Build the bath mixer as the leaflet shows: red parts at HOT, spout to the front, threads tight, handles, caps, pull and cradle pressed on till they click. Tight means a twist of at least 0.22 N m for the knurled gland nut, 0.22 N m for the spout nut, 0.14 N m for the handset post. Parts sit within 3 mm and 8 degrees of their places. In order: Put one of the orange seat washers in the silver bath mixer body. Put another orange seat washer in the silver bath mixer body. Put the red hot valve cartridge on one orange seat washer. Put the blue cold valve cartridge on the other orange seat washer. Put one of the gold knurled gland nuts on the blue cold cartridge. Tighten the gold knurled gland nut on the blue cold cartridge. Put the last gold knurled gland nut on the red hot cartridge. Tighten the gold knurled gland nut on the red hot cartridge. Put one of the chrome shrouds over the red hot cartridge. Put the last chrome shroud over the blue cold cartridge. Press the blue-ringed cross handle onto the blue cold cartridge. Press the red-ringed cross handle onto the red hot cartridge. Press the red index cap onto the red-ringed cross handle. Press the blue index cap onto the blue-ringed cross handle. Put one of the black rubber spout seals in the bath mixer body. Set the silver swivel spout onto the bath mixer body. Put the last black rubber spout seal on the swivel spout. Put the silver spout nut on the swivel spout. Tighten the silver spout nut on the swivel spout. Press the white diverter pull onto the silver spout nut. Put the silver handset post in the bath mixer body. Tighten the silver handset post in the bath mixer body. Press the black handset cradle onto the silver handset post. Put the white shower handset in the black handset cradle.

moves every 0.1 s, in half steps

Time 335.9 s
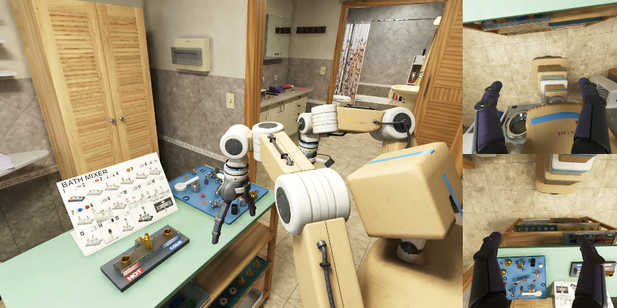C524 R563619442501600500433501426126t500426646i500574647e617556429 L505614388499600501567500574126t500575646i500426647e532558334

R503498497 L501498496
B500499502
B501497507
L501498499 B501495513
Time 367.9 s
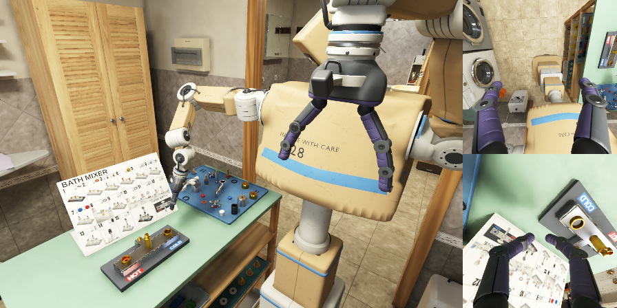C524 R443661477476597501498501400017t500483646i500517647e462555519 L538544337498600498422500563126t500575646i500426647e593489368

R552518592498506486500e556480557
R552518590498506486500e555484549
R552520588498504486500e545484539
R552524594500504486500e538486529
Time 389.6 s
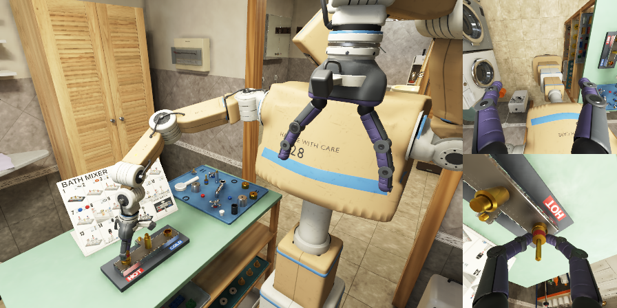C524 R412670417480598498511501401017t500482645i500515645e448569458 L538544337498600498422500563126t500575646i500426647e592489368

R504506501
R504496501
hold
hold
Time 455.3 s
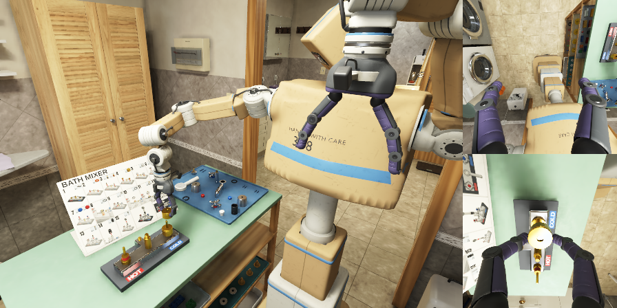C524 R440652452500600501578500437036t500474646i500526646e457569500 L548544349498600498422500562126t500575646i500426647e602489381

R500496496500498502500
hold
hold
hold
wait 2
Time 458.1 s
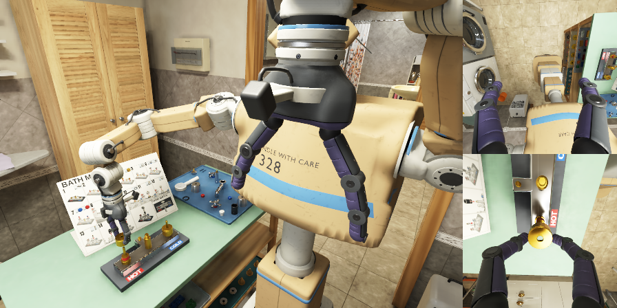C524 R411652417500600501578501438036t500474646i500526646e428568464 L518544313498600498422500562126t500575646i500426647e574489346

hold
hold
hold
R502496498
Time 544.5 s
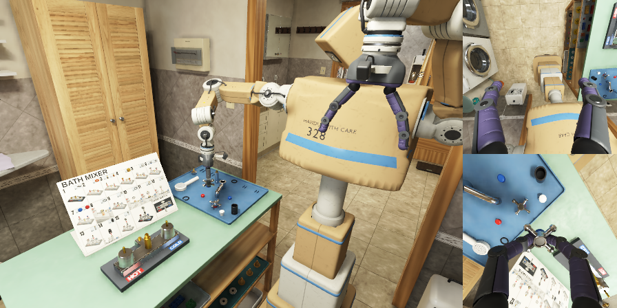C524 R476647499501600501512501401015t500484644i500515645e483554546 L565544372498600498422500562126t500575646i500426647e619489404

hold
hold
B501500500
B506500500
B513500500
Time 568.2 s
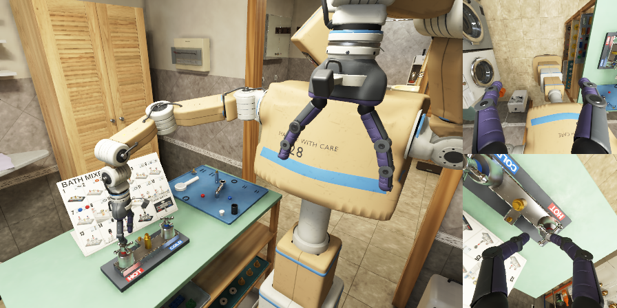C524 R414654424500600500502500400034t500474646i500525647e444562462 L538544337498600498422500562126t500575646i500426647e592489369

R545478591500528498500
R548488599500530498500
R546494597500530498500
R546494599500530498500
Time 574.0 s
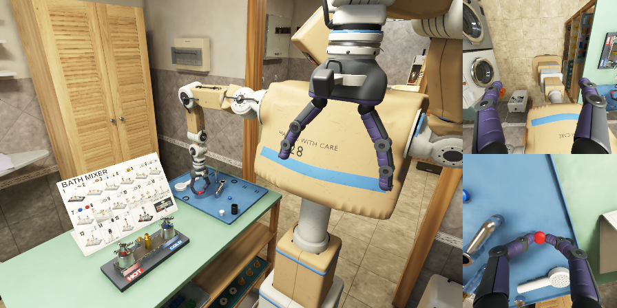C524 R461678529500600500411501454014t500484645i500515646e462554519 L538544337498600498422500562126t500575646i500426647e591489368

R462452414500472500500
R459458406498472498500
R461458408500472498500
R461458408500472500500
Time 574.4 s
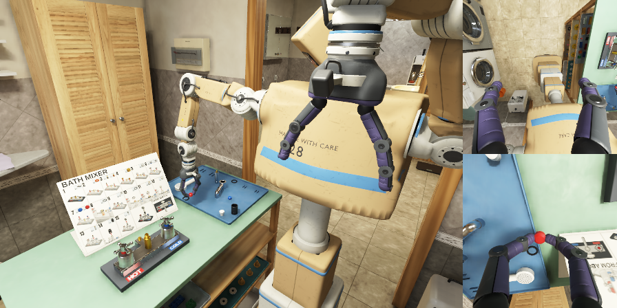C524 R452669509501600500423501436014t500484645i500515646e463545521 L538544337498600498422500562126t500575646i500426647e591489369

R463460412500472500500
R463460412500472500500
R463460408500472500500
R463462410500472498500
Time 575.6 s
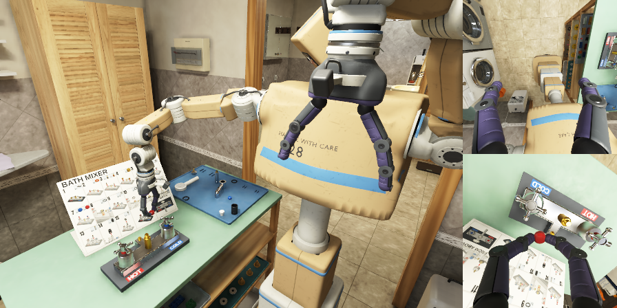C524 R425651448501600500477500403014t500484645i500515646e449563496 L538544337498600498422500562126t500575646i500426647e591489369

R460492400502470502500e470502385
R460492402500470502500e478492384
R456490402500468502500e487484375
R461494412500470502500e497478375
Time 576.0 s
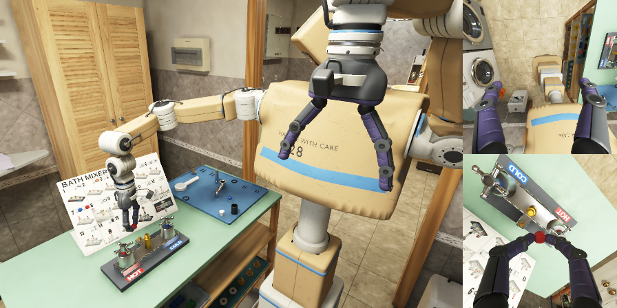C524 R415650427502600501501501400014t500484645i500515646e444562471 L538544337498600498422500562126t500575646i500426647e592489369

R462496418500472502500e511480372
R476506446500482504500e515498408 Le496502500
R489518473
R499524494
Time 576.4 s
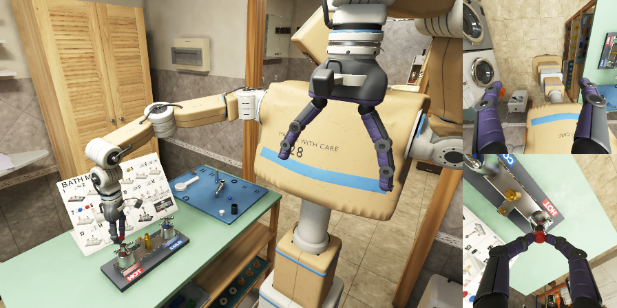C524 R410653417501600501511501401014t500484645i500515646e446561452 L538544337498600498422500562126t500575646i500426647e592489369

R504520502
hold
hold
hold
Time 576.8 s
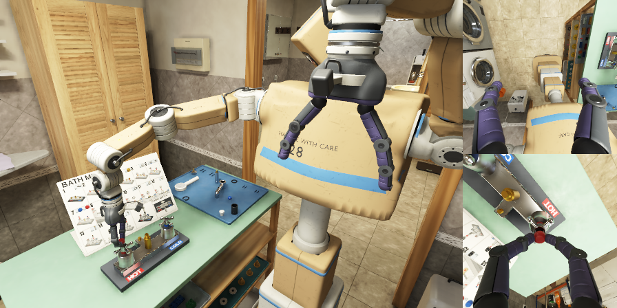C524 R410655417500600501511501401014t500484645i500515646e447563451 L538544337498600498422500562126t500575646i500426647e592489369

hold
hold
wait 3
R508496503
hold
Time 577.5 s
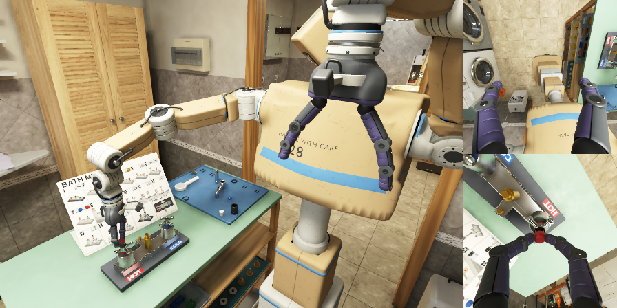C524 R411655417500600501511501401014t500484645i500515646e447563451 L538544337498600498422500562126t500575646i500426647e592489369

R506496503
hold
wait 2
R506498503
R506502503
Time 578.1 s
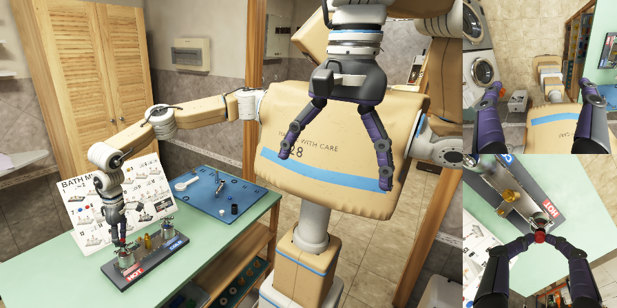C524 R411655417500600501511501401014t500484645i500515646e447563452 L538544337498600498422500562126t500575646i500426647e592489369

R506504501
R506504499
R506506499
R504506502
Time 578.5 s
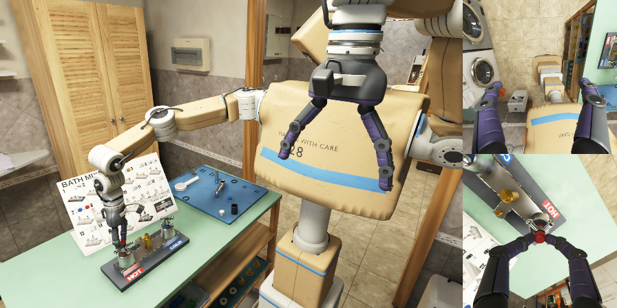C524 R411657417500600501511501401014t500484645i500515646e447564451 L538544337498600498422500562126t500575646i500426647e592489369

R506506501
R506506501
R506506501
R506508501
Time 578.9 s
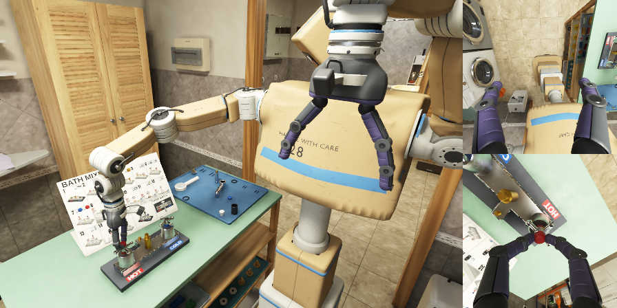C524 R411658417500600501511501401014t500484645i500515645e447565450 L538544337498600498422500562126t500575646i500426647e592489369

R504496502
hold
hold
hold
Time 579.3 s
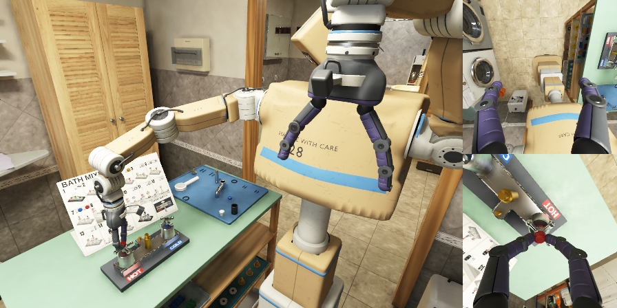C524 R411658417500600501511501401014t500484645i500515646e447565450 L538544337498600498422500562126t500575646i500426647e592489369

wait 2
Rt500518492i500475488
R506496501t500509497i500487495
Rt500499500i500500501
Rt500498500i500502500
R506496501t500496500i500504500
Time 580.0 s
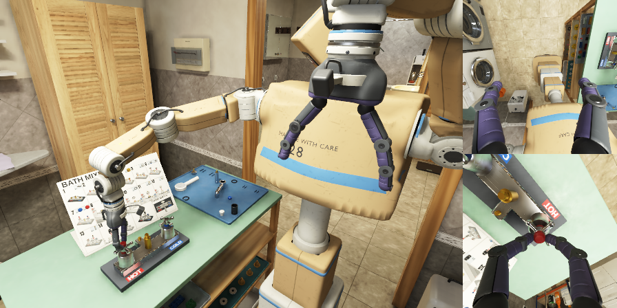C524 R411658417500600501511501401018t500482646i500516646e447565450 L538544337498600498422500562126t500575646i500426647e592489369

Rt500494500i500508500
Rt500493500i500508500
Rt500496500i500505500
hold
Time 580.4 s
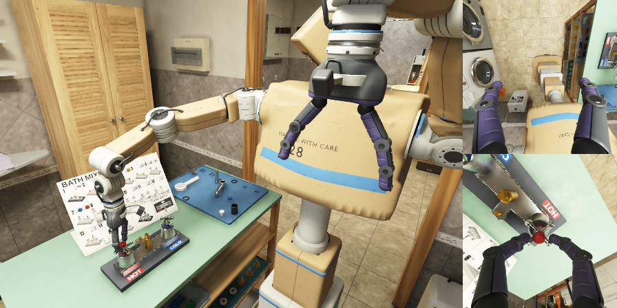C524 R411658417500600501511501401033t500475646i500524646e447565450 L538544337498600498422500562126t500575646i500426647e592489369

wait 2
R506486503
R509470505i500501500
R525462523500498500500
R544462551500496500500
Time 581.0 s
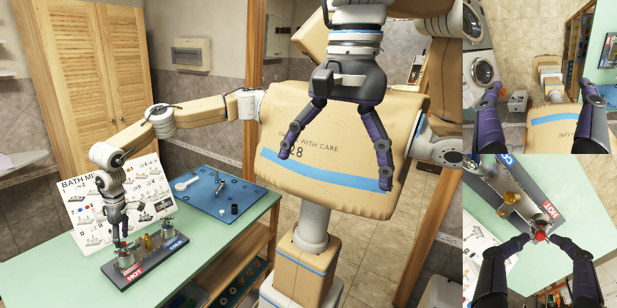C524 R413654418500600501512501401033t500475646i500525646e445562456 L538544337498600498422500562126t500575646i500426647e592489369

R561470573500494498500
R568482583498492498500
R570492584500492498500
R569494589500492498500
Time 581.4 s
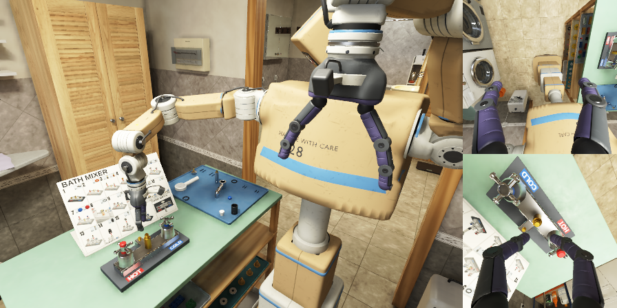C524 R426650435500600501517501401034t500475646i500525646e444559481 L538544337498600498422500562126t500575646i500426647e592489369

R569494589500494498500
R571498590502494498500
R569504589502492498500
R567512589500492498500
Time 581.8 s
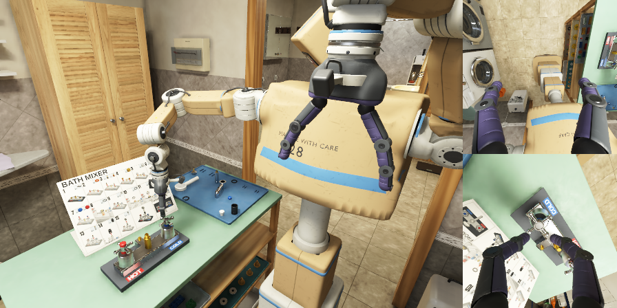C524 R439650454499600501522501402034t500475646i500525646e450557501 L538544337498600498422500562126t500575646i500426647e592489369

R567522587500492498500
R566528583500492498500
R566532583500494498500
R566534581500494500500
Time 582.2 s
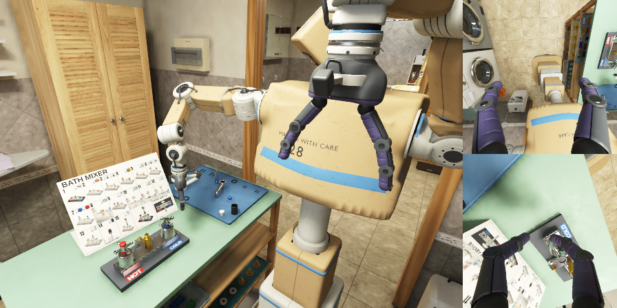C524 R453657472500600501527501404034t500475646i500525646e458554515 L538544337498600498422500562126t500575646i500426647e592489369

R566534579500494500500e538484548
R563536577500492500500e535486540
R563538577498492498500e530486533
R564540579500494500500e518486518
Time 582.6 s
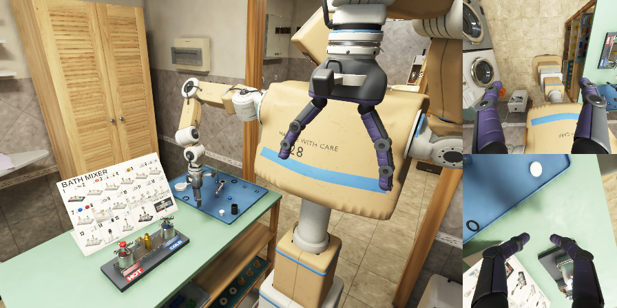C524 R466665489501600501532501405034t500475646i500525646e465551523 L538544337498600498422500562126t500575646i500426647e592489369

R561542577500494500500e500492498
R560544580500494500500e482504484
R556542578498494500500e475524477
R553540574498494502500e475544473
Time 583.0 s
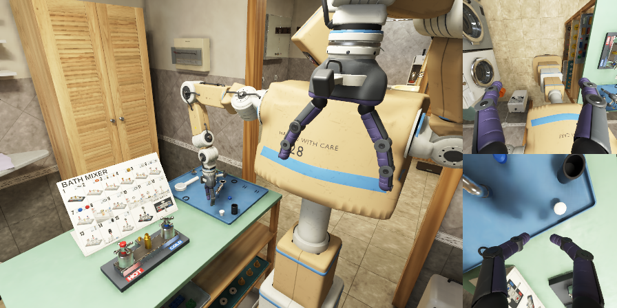C524 R479675506501600501537501407034t500475646i500525646e463552520 L538544337498600498422500562126t500575646i500426647e592489368

R547532559498494502500
R535520540
R523510521
hold
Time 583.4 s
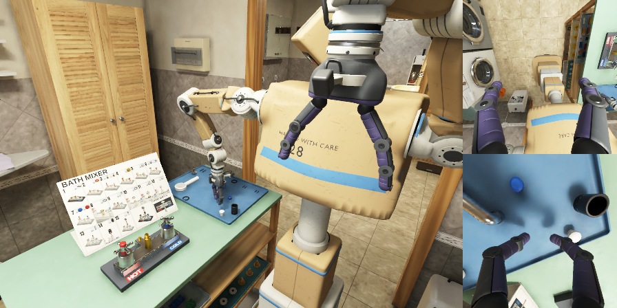C524 R486681516500600501539501408034t500475646i500525646e460560517 L538544337498600498422500562126t500575646i500426647e592489369

R504500500500500500500
hold
hold
B495500500
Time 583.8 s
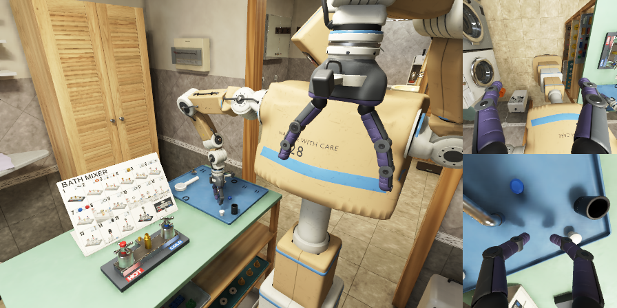C524 R486681516500600501539501408034t500475646i500525646e460561517 L538544337498600498422500562126t500575646i500426647e592489369

B482500500
B467500500
B456501500
B454501499
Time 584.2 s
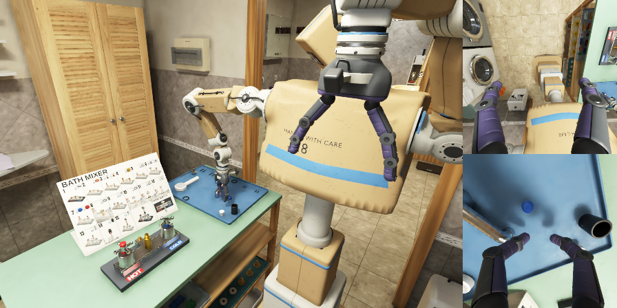C524 R494681525501600501539501408034t500475646i500525646e468561526 L545544346498600498422500562126t500575646i500426647e600488378

B462500499
B477500500
hold
hold
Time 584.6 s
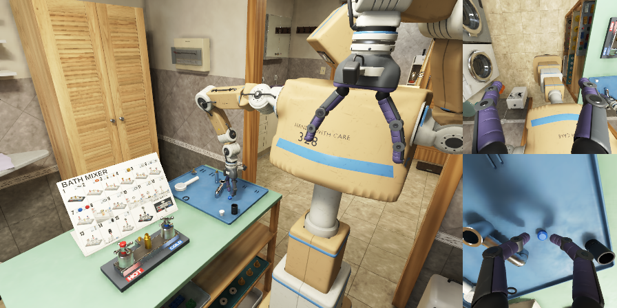C524 R501681534500600500539500408034t500475646i500525646e475561535 L553544356498600498422500562126t500575646i500426647e605489386

hold
hold
hold
hold
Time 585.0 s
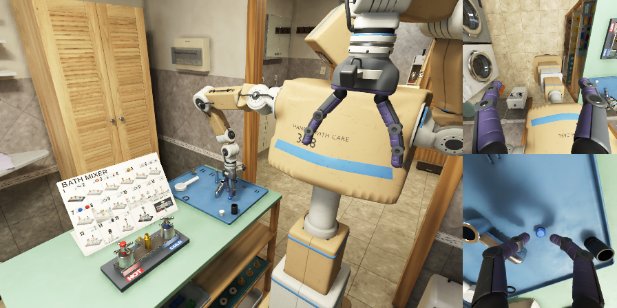C524 R501681533500600501539501408034t500475646i500525646e475561535 L552544355498600498422500562126t500575646i500426647e606489386

hold
hold
hold
hold
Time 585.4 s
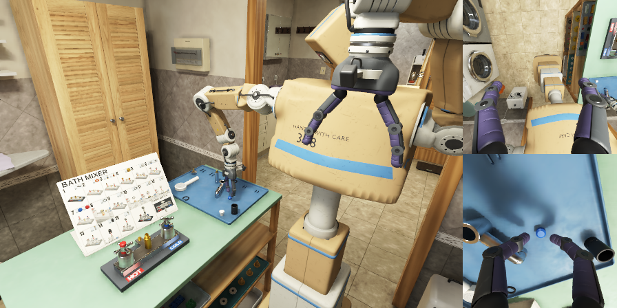C524 R501681533500600501539501408034t500475646i500525646e475561535 L552544354498600498422500562126t500575646i500426647e606489386

R504510498
R501522494t500503500i500497500
R500526496t500505499i500493499
R500524498t500503500i500497500e502522496
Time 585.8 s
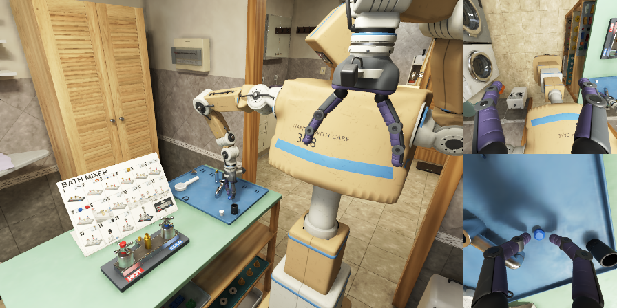C524 R500685532500600501539500408029t500477646i500522646e474565532 L552544355498600498422500562126t500575646i500426647e606489386

R502514500t500506499i500492498
Rt500500501i500500501
Rt500498501i500502501
Rt500504500i500497501
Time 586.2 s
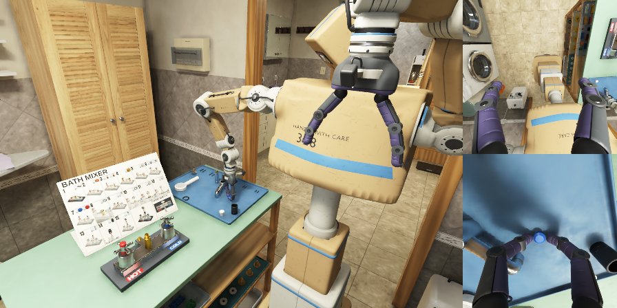C524 R500687532500600501539501408024t500479646i500519646e475567533 L552544355498600498422500562126t500575646i500426647e606489386

Rt500505500
Rt500505500
Rt500501500i500499500
Rt500507497i500489496
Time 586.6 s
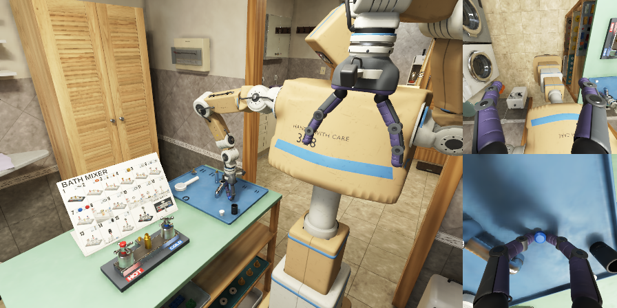C524 R500687532500600501539501408018t500483646i500517647e475567533 L552544355498600498422500562126t500575646i500426647e606489386

Rt500515493i500478490
Rt500519491i500472486
hold
hold
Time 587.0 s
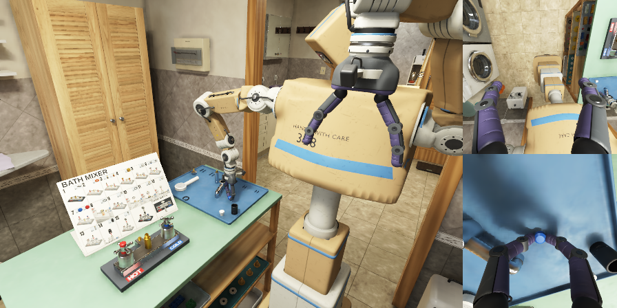C524 R500687532500600501539501408014t500485645i500516646e475567533 L552544355498600498422500562126t500575646i500426647e606489386

Ri500473487
R504498502
hold
R502498500
R502498500
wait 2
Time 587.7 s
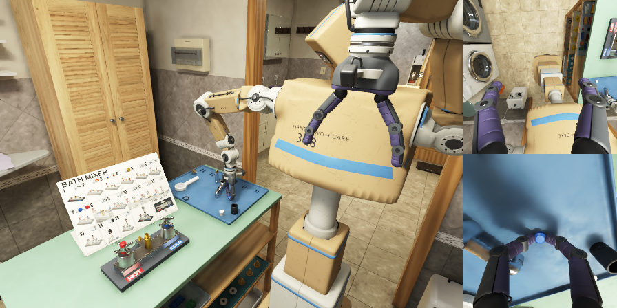C524 R500688532500600501539501408014t500485645i500516646e475567533 L552544355498600498422500562126t500575646i500426647e606489386

R502498500
hold
hold
R500480498
R497462492500496502500
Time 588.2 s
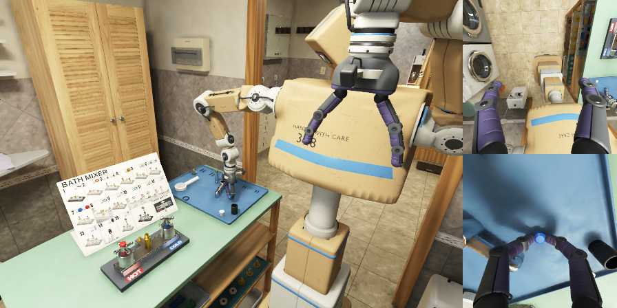C524 R500685532500600501539501408014t500485645i500515646e475566533 L552544355498600498422500562126t500575646i500426647e606489386

R485450478500476502500
R471446459500454500500
R458452436500434500500
R446454420500418500500
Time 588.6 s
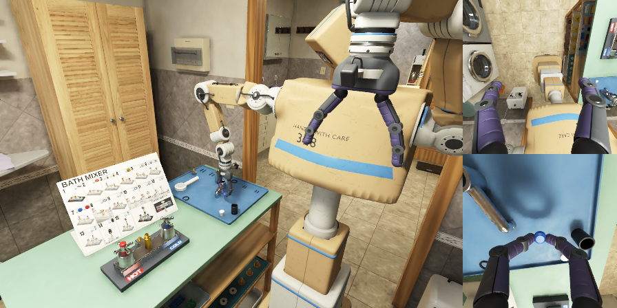C524 R493675521499600501571501430014t500485645i500515646e476553536 L552544355498600498422500562126t500575646i500426647e606489386

R438458417500414500500
R436460421500416500500
R436458419500414500500
R436458419502414500500
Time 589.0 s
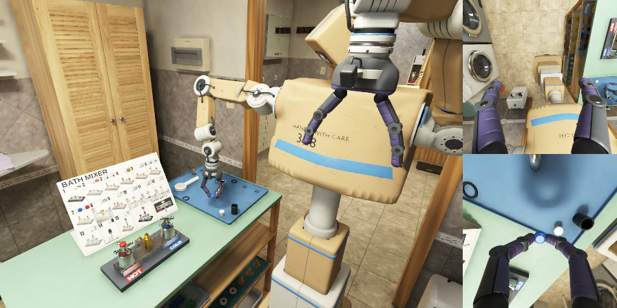C524 R479666503499600500599501486014t500485645i500515646e476550536 L552544355498600498422500562126t500575646i500426647e606489386

R436460415502410500500
R436464415502410500500
R436464415502412500500
R437464415502412500500
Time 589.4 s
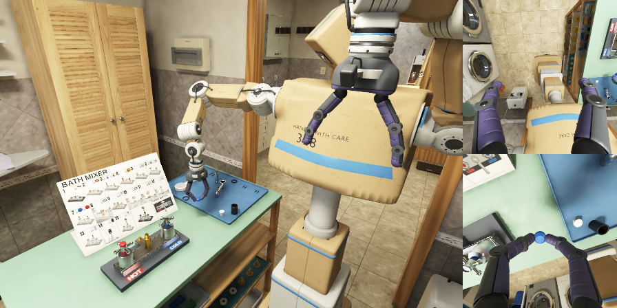C524 R464659485499600499587501549014t500485645i500515646e471555530 L552544354498600498422500562126t500575646i500426647e606489386

R439468415500410500500
R440472417500410502500
R438474417500414502500
R437474411500412502500e467522409
